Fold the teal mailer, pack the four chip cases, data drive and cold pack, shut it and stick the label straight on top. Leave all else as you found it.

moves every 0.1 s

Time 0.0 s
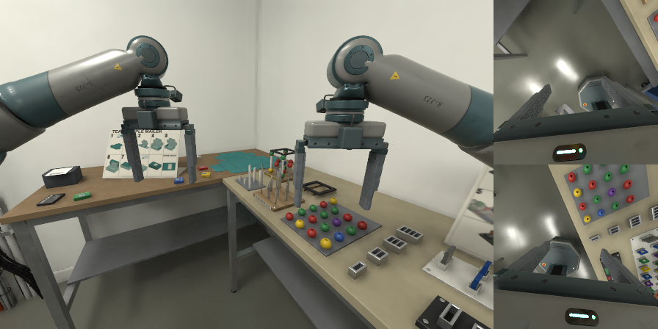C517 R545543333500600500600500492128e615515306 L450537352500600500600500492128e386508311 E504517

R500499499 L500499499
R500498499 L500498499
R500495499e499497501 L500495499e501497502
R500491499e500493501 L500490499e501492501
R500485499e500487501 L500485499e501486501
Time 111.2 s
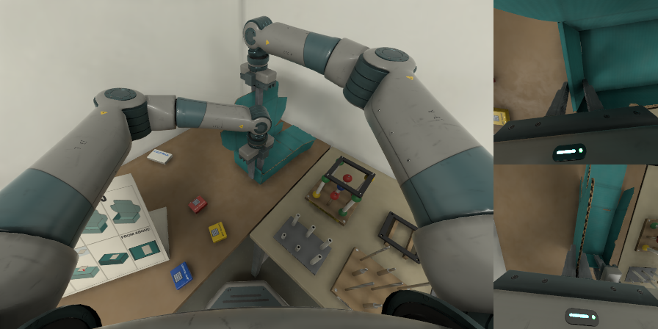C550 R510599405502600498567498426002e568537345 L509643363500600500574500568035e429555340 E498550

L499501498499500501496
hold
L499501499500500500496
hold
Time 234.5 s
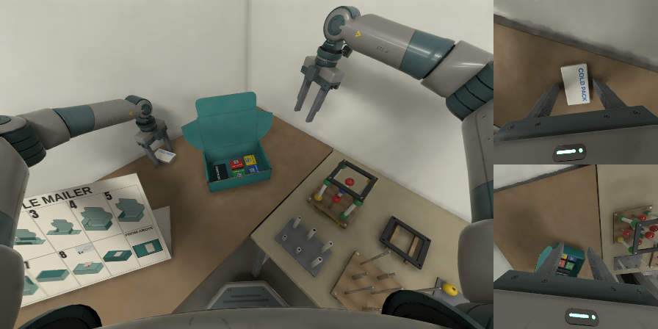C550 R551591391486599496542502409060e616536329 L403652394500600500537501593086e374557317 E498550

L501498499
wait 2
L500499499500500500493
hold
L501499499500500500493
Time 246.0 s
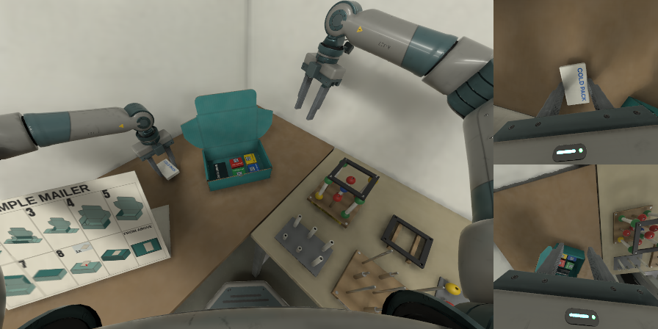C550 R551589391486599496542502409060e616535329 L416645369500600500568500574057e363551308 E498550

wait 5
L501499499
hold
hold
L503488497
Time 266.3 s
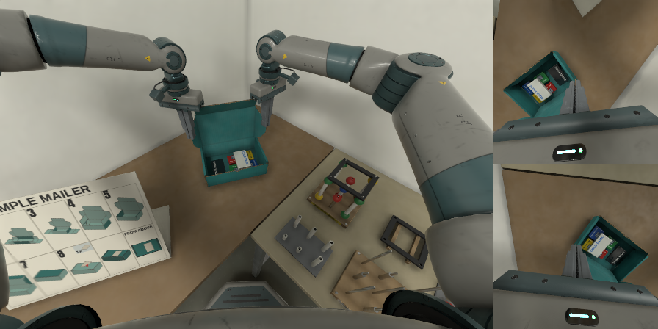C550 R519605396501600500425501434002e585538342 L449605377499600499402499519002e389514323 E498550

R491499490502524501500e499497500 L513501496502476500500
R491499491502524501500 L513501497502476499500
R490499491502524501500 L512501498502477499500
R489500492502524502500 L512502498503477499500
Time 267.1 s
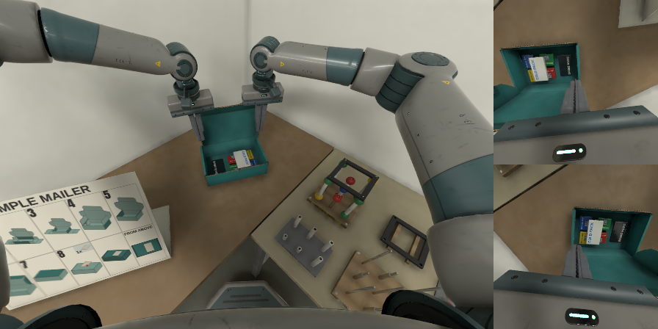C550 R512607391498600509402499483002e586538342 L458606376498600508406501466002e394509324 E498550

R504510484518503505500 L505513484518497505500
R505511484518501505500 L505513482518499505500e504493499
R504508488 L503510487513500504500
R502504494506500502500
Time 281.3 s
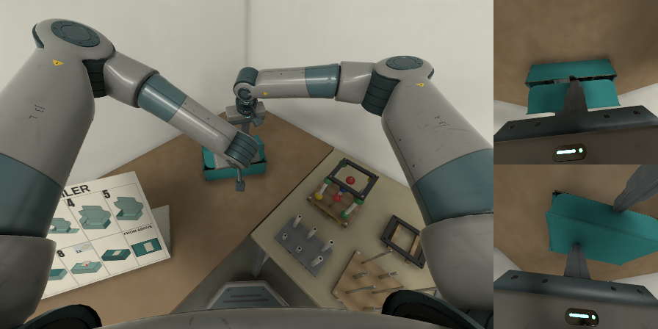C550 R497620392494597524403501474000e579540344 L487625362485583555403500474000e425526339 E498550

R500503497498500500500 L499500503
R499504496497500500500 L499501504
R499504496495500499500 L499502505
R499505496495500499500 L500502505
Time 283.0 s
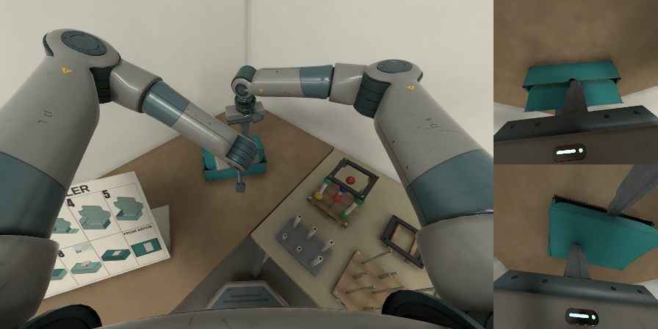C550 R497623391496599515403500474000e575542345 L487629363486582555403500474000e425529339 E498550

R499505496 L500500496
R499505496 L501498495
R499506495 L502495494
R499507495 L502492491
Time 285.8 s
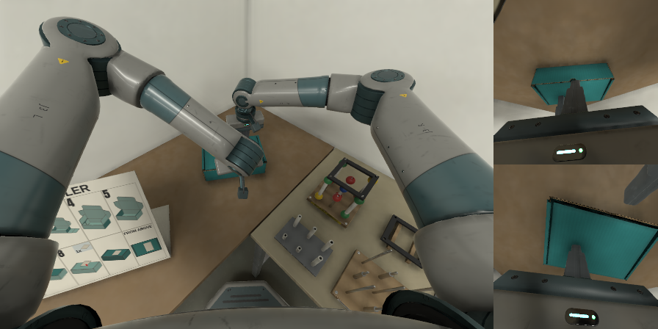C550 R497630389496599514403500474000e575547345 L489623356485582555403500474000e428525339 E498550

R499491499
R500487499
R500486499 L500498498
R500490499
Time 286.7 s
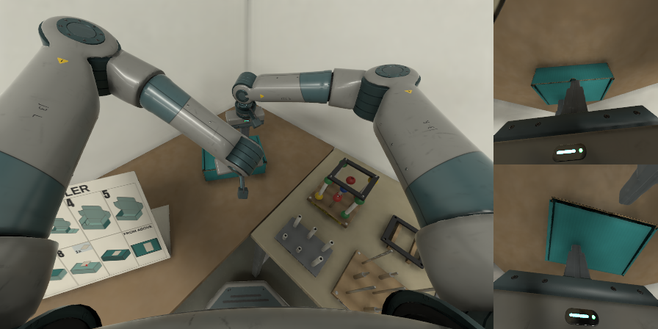C550 R497626389496599514403500474000e576544344 L489623356485582555403500474000e428525338 E498550

R501485500 L497477496499502500500
R503478503500501500500 L494463494498504500500e482469491
R505475506 L492455492497506500514
R507474510500502500500 L490451492497506500508
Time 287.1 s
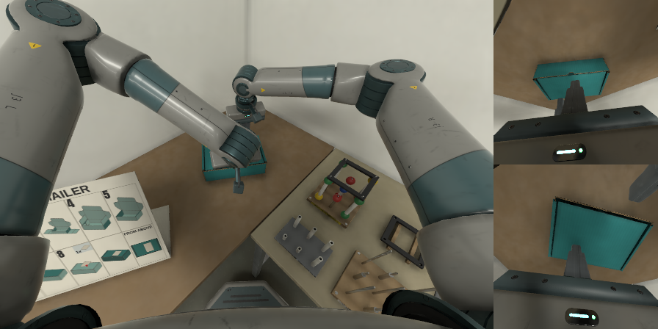C550 R498622390496599514403500475000e576541344 L487615355487583554403500477000e424517336 E498550

R510474513500503500500 L489450492497506500510e468462480
R511476516500503500500 L488449493497506500500
R512477517500503500500 L489448492497507500505e467463475
R511479517500503499500 L489448492497507499500
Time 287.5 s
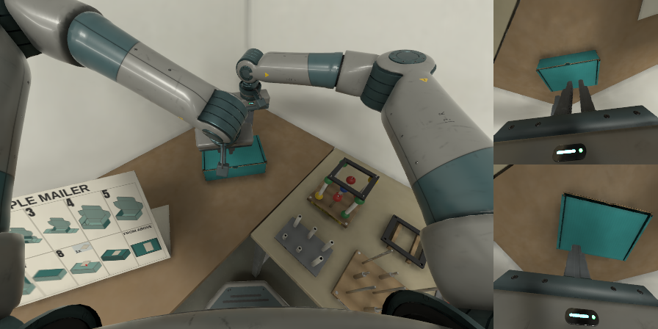C550 R502612396496599514402499478000e577537344 L483595352492585552401499486015e413503329 E498550

R511481515500503499500 L488449491497507499505
R510485513 L487451491497507500500e466473473
R510487512500502500500 L487452491496507500513
R509489511501502500500 L488457492497507500500
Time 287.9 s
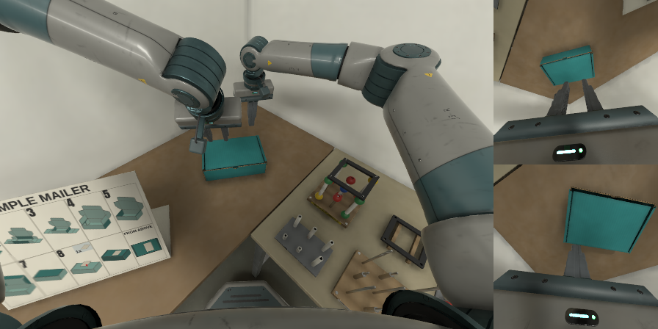C550 R505607400497599514402500480000e577535344 L480581350496587550400500493033e402493319 E498550

R508491509501503500500 L490464493497507499500
R505494506 L494477495498505499500
hold
hold
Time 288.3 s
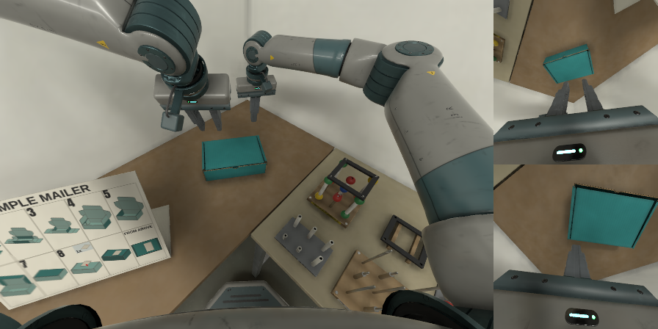C550 R507605404498599514401500483000e577534344 L477570348501588547400501500033e394490313 E498550

hold
hold
hold
hold
R501498499
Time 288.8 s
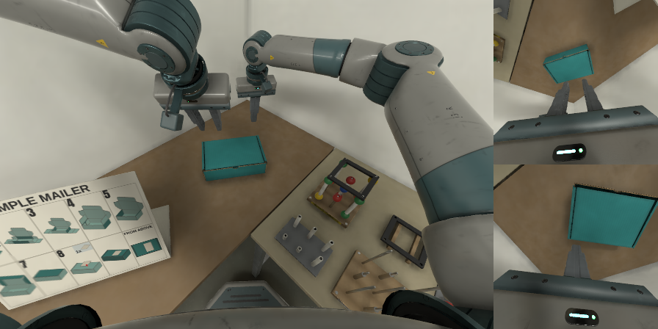C550 R507605404498599514401500483000e577534344 L476569348501588547400500501033e394490313 E498550

R503499500 B499500501
R505499501500501500500 B498500503
R507499501 B497499505
R510498502500502500500 B497499507
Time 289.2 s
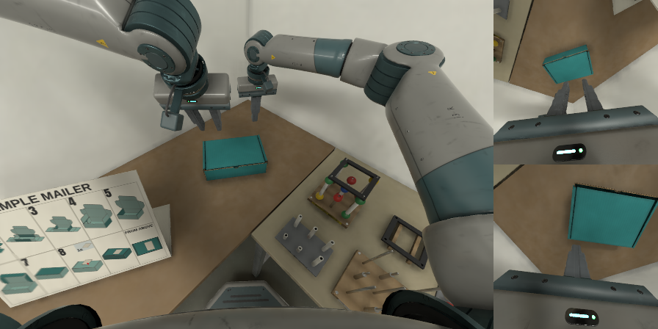C550 R508605404498599514401500484000e578534343 L476570348501588547400500501033e394490313 E498550

R513499503500502500500 B496499509
R515499504500503500500 B494499511
R517499505500503500500 B493499512
R520498505500503500500 B493499514
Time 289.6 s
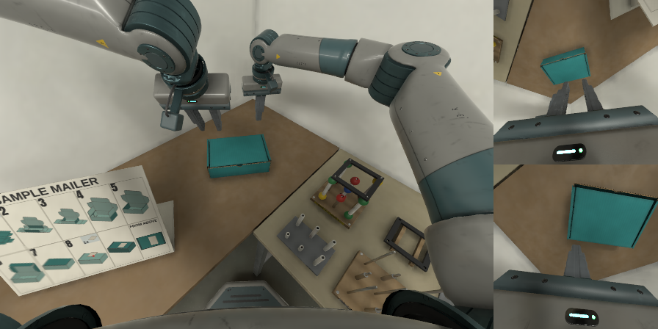C550 R513605406498599514401500487000e581534343 L476570348501588547400500501033e394490313 E498550

R523498506500504500500 B492499515
R524500507500504500500 B491498517
R527500507500505500500 B491498518
R529499507501505500500 B490498520
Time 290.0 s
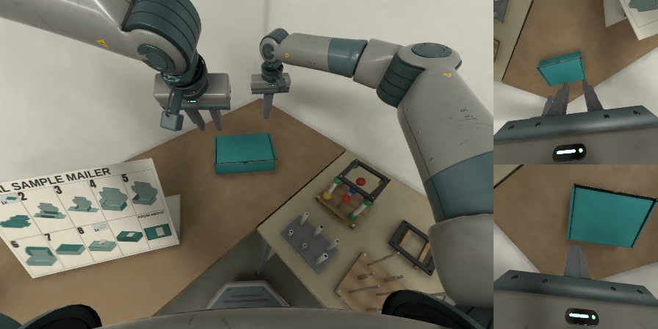C550 R521605409499599514400500491000e585534342 L476570348501588547400500501033e394490313 E498550

R531499508500505500500 B489498520
R532499507500505499500 B489498521
R534498507500505499500 B489498522
R536499507500505500500e516499495 B488498524
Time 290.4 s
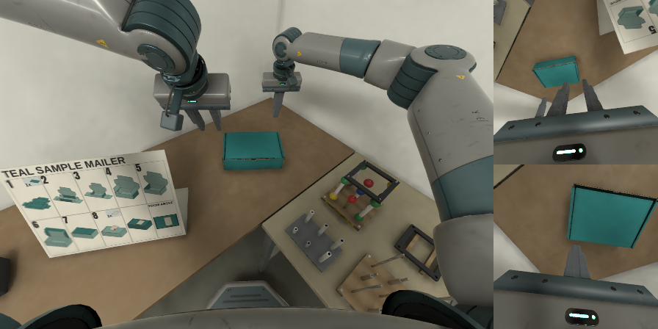C550 R531605412500599514400500497000e591535341 L476569348501588547400500501033e394490313 E498550

R537499507500506500500 B487498525
R538498506501506500500 B487497525
R538499505501506500500 B487497525
R539499505500506500500 B487497525
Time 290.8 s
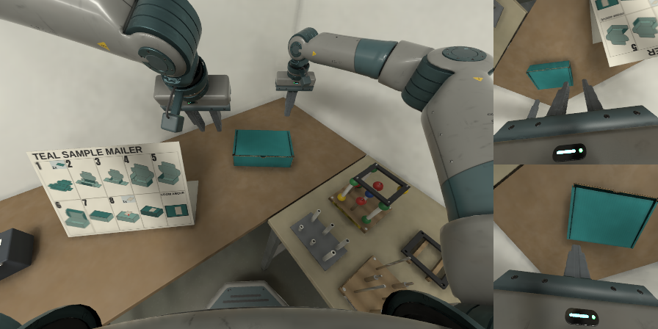C550 R543605414501599514400500503000e597535338 L476570348501588547400501501033e393490312 E498550

R540499505500506500500 B487498526
R539499504500507500500 B487498526
R539499503500507499500 B487498526
R539499502500507499500 B487497525
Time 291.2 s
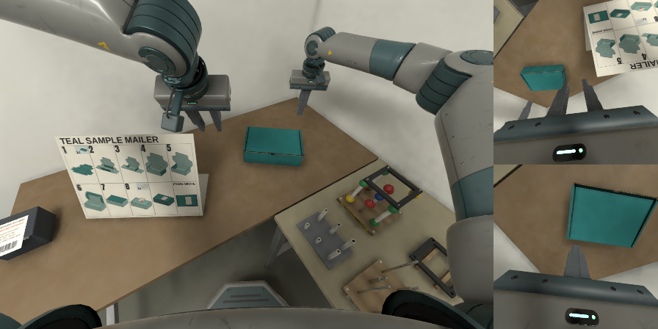C550 R558605416502599514401500512000e604535335 L476570348501588547400500501033e394490314 E498550

R539499501500506500500 B487497525
R540499500500506500500 B487497525
R539499500500506500500 B487498524
R537498499500506500500 B488498524
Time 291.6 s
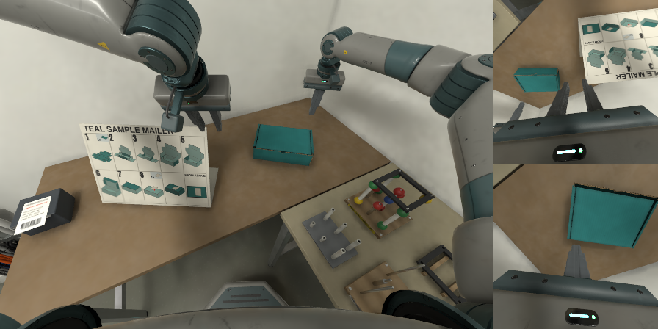C550 R571606417503599514402500519000e610536333 L476570348501588547400500501033e394490314 E498550

R535498499500505500500 B488498523
R533498498500505500500 B489498522
R532499498500505499500 B489498520
R531499497501505499500 B490498519
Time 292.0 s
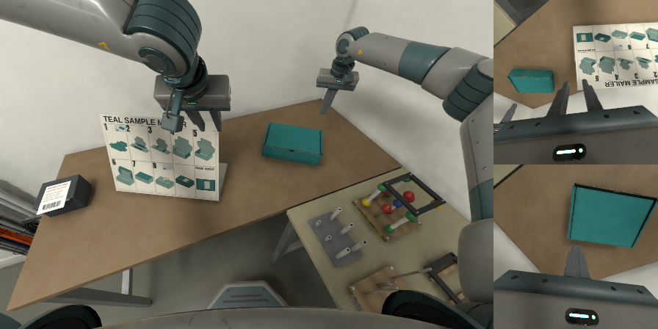C550 R583605417504599513403500525000e616536330 L476570348501588547400500501033e394490314 E498550

R528499497501505499500 B490498518
R526499496500504500500 B491498517
R523499497500504500500 B492499516
R521499497500503500500 B493499514
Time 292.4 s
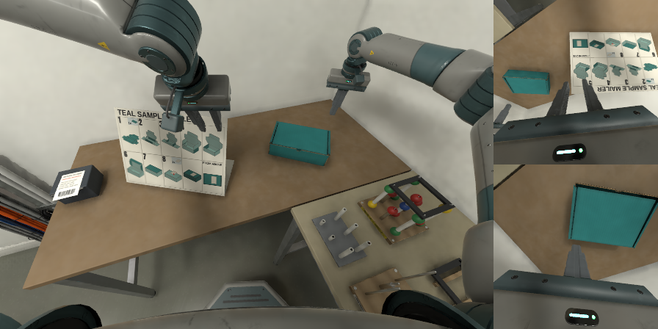C550 R591605416505599514405500530000e619536327 L476570348501588547400500501033e393490313 E498550

R518499497500503500500 B494499512
R516498497500503500500 B495499511
R514498496 B495499509
R511499497500502500500 B496499507
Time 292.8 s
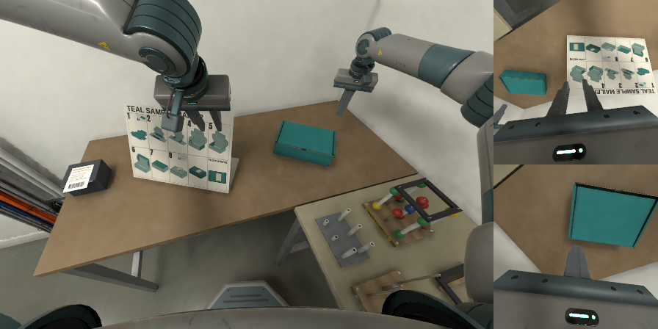C550 R598605416505599513406500533000e622537325 L476570348501588547400500501033e394490314 E498550

R509498497 B497499506
R506499498
B499500502
R501499499
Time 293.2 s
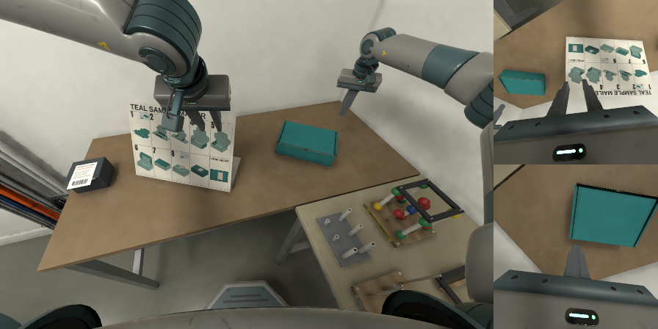C550 R601605415505599513406500535000e623537325 L476570348501588547400500501033e394490314 E498550

hold
hold
hold
L499501498500500499500
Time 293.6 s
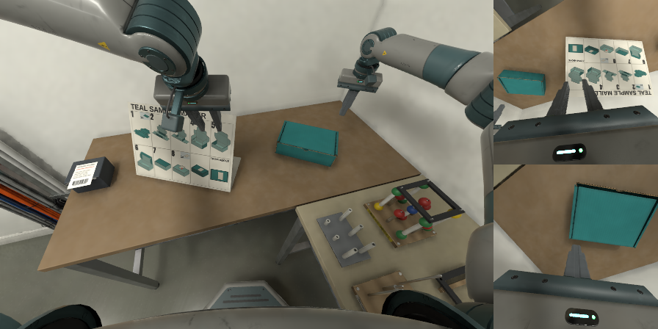C550 R601605415505599513406500534000e623537325 L476570348501588547400500501033e394490314 E498550

L500504498498500498500
R498499499 L500509497496501496500
L501513496494501494500e488513501
L502518494492502491500
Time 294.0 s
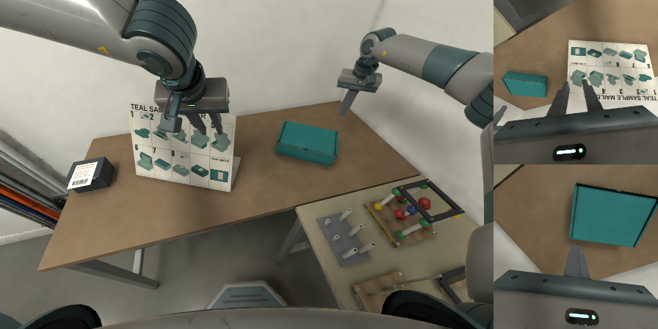C550 R601606415505599513406500534000e623537325 L477573347504590543400504501033e391493314 E498550

L503521492491501488500e479520499
L504525490489501486500e474526499
L506526489488501483500e471529497
L507528489487501481500e467536495
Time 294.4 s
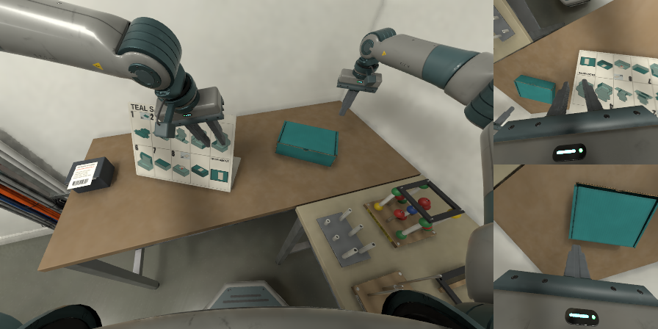C550 R601606415505599513406500534000e623537325 L479582344521593530402522501033e384500314 E498550

L507527489487501478500e464540492
L507526489487499476500e462543488
L506523491487497473500e460545484
L505520493488495471500e459547480
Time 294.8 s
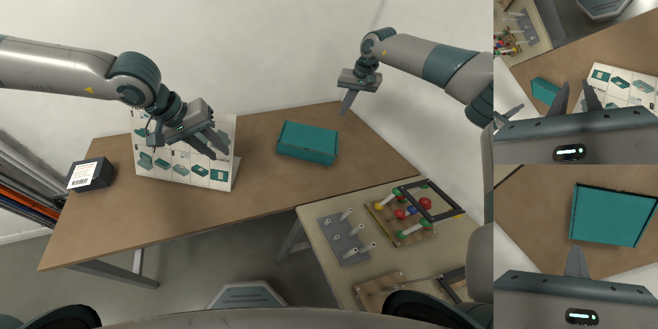C550 R601605415505599513406500534000e623537324 L481590341543588518411544495033e371513310 E498550

L502517497490493470500e459548476
L497514502492491469500e459548470
L490513507493487469500e460548465
L482511512495484469500e461547459
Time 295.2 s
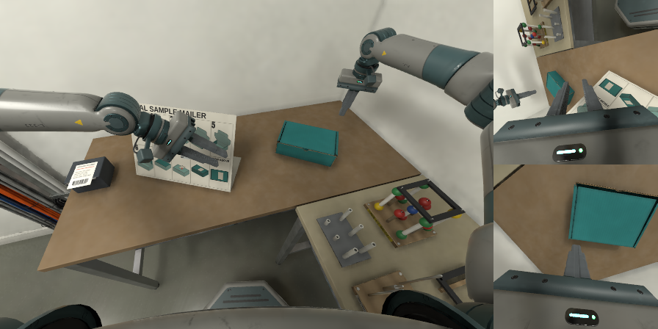C550 R601606415505599513406500534000e623537324 L481596343573567516437574479033e357529300 E498550

L473510516497480470500e464544455
L463511520499477472500e465541450
L452513522501474475500
L440516522503471478500
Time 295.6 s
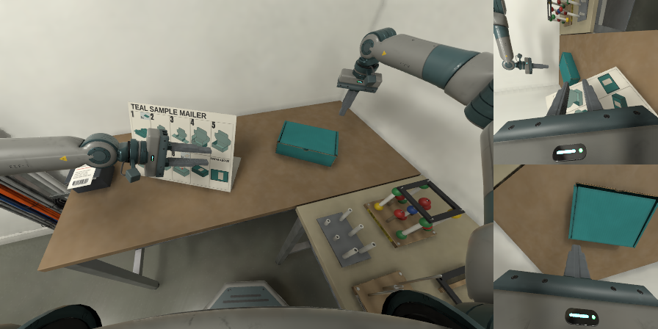C550 R601605415505599513406500534000e624537325 L468601350583541537471589465033e345543283 E498550

L428519520504469481500e475527441
L418522517505467485500
L408525511505465489500
L401526504506464493500
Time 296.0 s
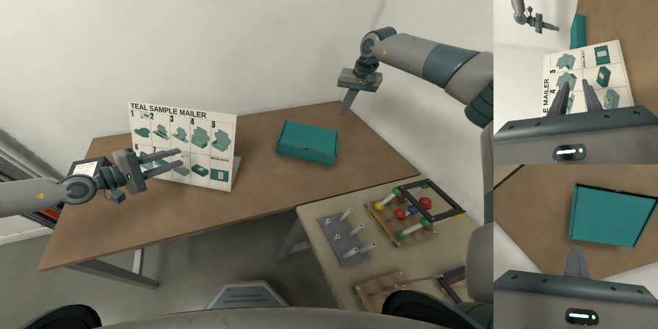C550 R601605415505599513406500534000e624537325 L444607355572526565498593464033e337551262 E498550

L395528494505464497500
L393527485505465500500
L393525476504466503500
L397522469503467505500
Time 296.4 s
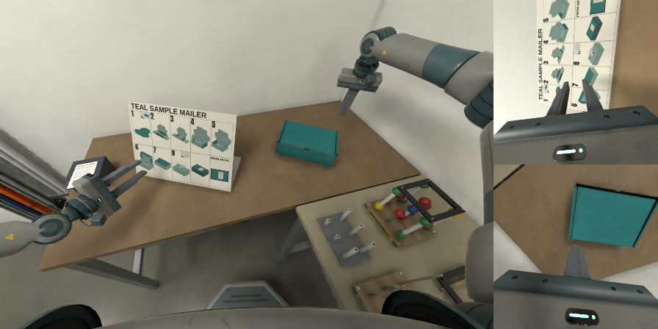C550 R601605416505599513406500534000e623537325 L407616352540520589514595473033e334552241 E498550

L402519462502469507500
L409516458502471509500
L417512455501474510500
L427508455501477510500
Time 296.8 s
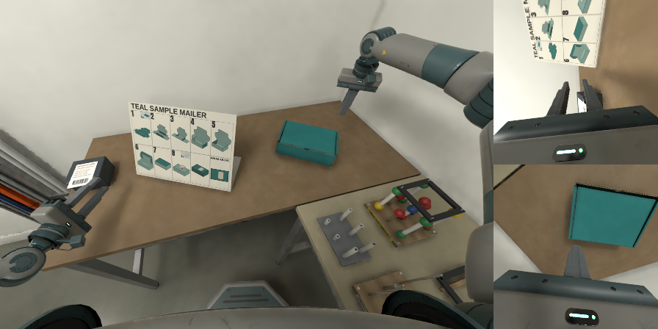C550 R601605416505599513406500534000e623537325 L372623337502520598512597480033e334548226 E498550

L436504457500480509500
L447502461500483508500
L458500467500486507500
L469499473500489506500
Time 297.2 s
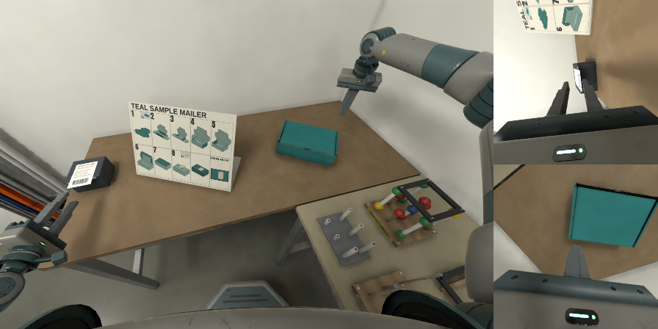C550 R601605416505599513406500534000e623537325 L355624325483519597507598482033e335544217 E498550

L478499481500493504500
L488498489500496502500
L495499495500498501500
hold
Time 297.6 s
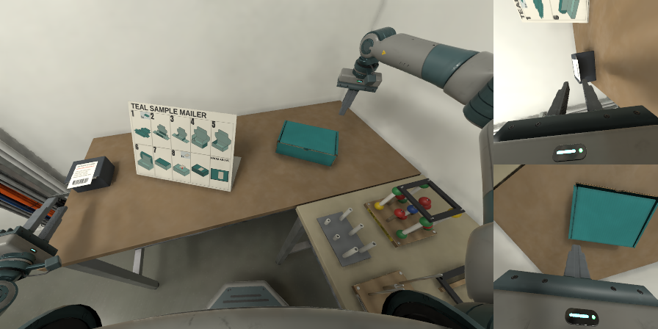C550 R601605416505599513406500534000e623537325 L349624320475519595505598482033e335543215 E498550

L501499499
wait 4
L501498499
hold
hold
hold
